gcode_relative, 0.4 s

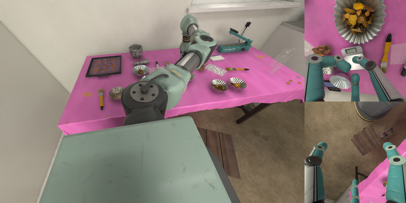R 522 3 257, 0 0 -100, 0 100 0, 142, tips 0 -82 147, 71 41 147, -71 41 147. L 408 748 101, 17 2 -99, -92 -34 -17, 10, tips 0 0 146, 16 -9 108, -17 -9 109. Camera 39 77 532, 10 60 -79, 99 -17 0

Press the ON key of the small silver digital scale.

T2 G91 G1 X-0.1 Y-0.7 Z-1.3 A0.3 B0.1 C0.1 S9.8
